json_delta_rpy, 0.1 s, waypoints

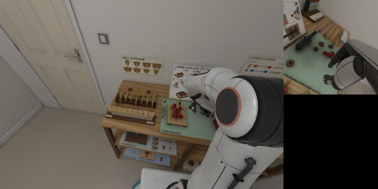R 541 -150 923, 6 -3 -100, -2 -100 3, 13, tips 21 42 177, 22 91 178, 9 62 106, -14 57 93, -30 55 84. Base. Camera 23 167 1538, 71 9 -70, 13 -99 0

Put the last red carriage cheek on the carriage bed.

{"arm": {"position": {"x": -25.0, "y": -84.0, "z": -5.0}, "rotation": {"roll": -0.2, "pitch": 0.1, "yaw": 2.0}, "thumb": {"thumb_x": 0.1, "thumb_y": -0.2, "thumb_z": 0.0}, "index": {"index_x": -0.3, "index_y": 0.0, "index_z": -0.1}, "middle": {"middle_x": 0.0, "middle_y": -0.1, "middle_z": -0.3}, "ring": {"ring_x": -0.1, "ring_y": 1.0, "ring_z": -1.4}, "little": {"little_x": 0.0, "little_y": 0.6, "little_z": -0.5}}, "base": {"forward": 0.5, "left": 0.4, "turn_left": 0.0}}
